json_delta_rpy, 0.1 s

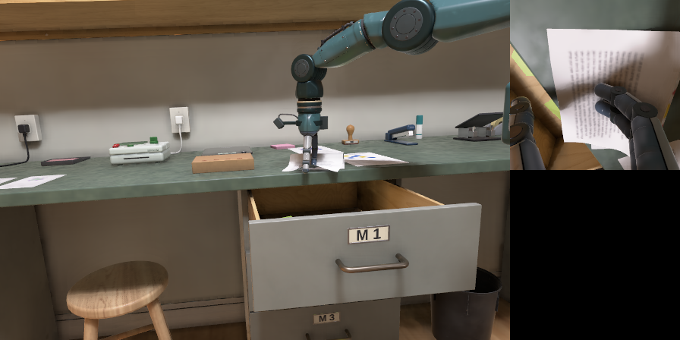R 545 334 200, 4 1 -100, 93 -37 4, 63, tips 0 -71 118, 10 6 123, -10 6 122. Camera -228 532 336, 98 -8 -18, -9 -99 -5

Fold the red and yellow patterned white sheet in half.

{"arm": {"position": {"x": -1.5, "y": -0.8, "z": -0.1}, "rotation": {"roll": -0.2, "pitch": -0.5, "yaw": 2.6}, "grip": 0.61}}
